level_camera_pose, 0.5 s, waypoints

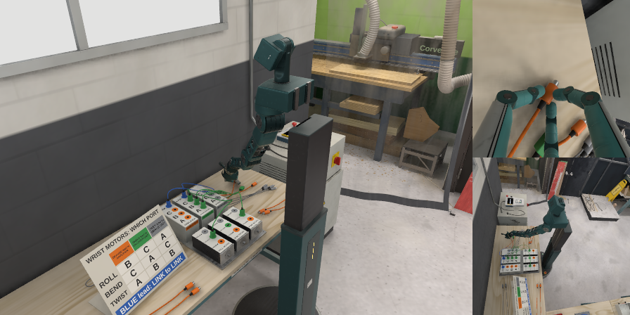R -32 1225 1943, 27 76 58, 95 -31 -3, 18, tips 0 -21 153, 10 6 149, -17 10 152. Base. Camera 1252, -1 48 88, 100 2 0
R492806736527576558595469497018t500500500i500500500m500500500 B500500500

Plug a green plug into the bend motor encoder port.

R492799736527576559595468497036t500494500i512507503m494504500
